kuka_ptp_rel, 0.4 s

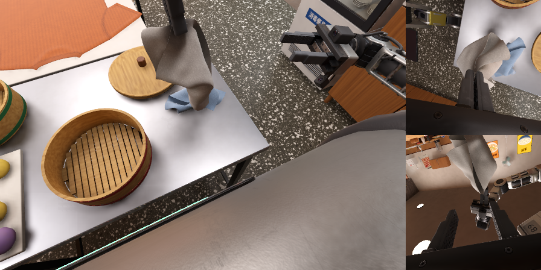R joints -21 58 14 87 -19 86 79, 345 -350 1028, 28 94 17, -96 29 0, 50. L joints 99 -7 -79 68 108 -101 -9, 381 -116 1119, -21 -8 -97, 98 3 -21, 2. Torso joints 452. Base. Head -25 62. Camera 98 -27 1305, 43 -20 -88, -42 -91 0

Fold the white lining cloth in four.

L: PTP_REL {A1 1.27, A2 -1.26, A3 0.00, A4 -1.43, A5 -1.20, A6 -1.96, A7 -5.44}
L: GRIP(0.4)
